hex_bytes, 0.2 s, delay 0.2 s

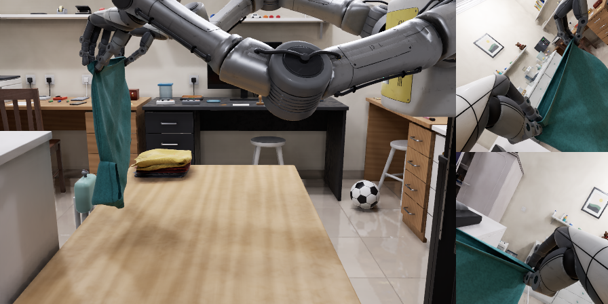R -289 47 1270, -50 85 -17, -86 -50 1, 0, tips 18 47 133, 25 60 136, 7 60 134, -11 55 132. L -291 43 1013, -47 87 11, 63 42 -65, 0, tips 17 -42 135, 25 -55 136, 6 -52 136, -11 -51 132. Base. Camera 1222, 0 24 97, 100 0 0

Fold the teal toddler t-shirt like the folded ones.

7F96EE8427EE8177EEFF68008008008008008008008008008008008008B38E28528027E27FBFFF800800800800800800800800800800800800800800800
